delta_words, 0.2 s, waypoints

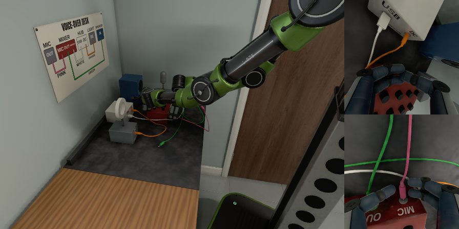R 23 654 987, -16 98 -11, -17 -14 -97, 22, tips 0 -20 130, 12 20 131, -12 19 131. L -142 600 1025, -18 83 53, -21 -56 80, 0, tips 0 4 129, 12 -3 130, -12 -1 129. Base. Camera 688, 1 54 84, 100 -2 0

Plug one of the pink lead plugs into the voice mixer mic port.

R down 4 cw 1 tipleft 1 open 1t500500500i500500500m500500500 L right 1 down 3 near 1 tipaway 0t500498499i500501499m500499501 B500500500
